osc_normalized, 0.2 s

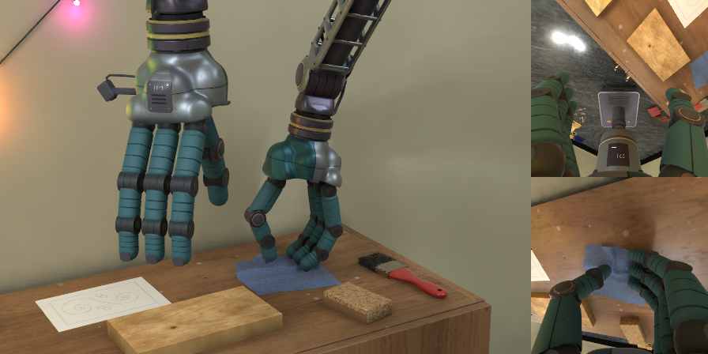R 759 -490 34, 18 13 -98, -78 -58 -22, 36, tips 0 -33 232, 37 30 234, 0 32 234, -37 32 234. L 757 -8 273, 0 0 -100, 0 -100 0, 202, tips 0 120 232, 37 -117 234, 0 -117 234, -37 -117 234. Camera 294 1078 677, 29 -91 -29, -95 -30 -3

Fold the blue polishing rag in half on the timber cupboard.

[-0.038, 0.001, 0.004, -0.042, 0.060, 0.005, 0.62, 0.000, 0.000, 0.000, 0.000, 0.000, 0.000, 0.000, 0.000, 0.000, 0.000, 0.000, 0.000, 0.001, -0.001, -0.002, 0.000, 0.000, 0.000, -1.00, 0.000, 0.000, 0.000, 0.000, 0.000, 0.000, 0.000, 0.000, 0.000, 0.000, 0.000, 0.000]
